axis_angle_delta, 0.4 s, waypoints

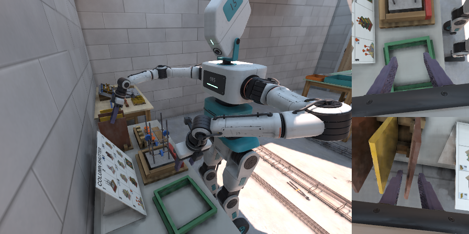R 691 -321 969, 44 1 -90, -4 100 0, 36. L 423 242 960, 5 -42 -91, -99 -11 0, 60. Base. Camera 632 719 1439, -32 -84 -44, -93 37 -3

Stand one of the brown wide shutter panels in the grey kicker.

right position: -0.1 -0.1 -0.6; rotation: 0.51 0.82 0.25 0.1; gripper: 0.0
left position: 0.0 0.0 0.0; gripper: 6.0
base: 0.0 0.0 0.0
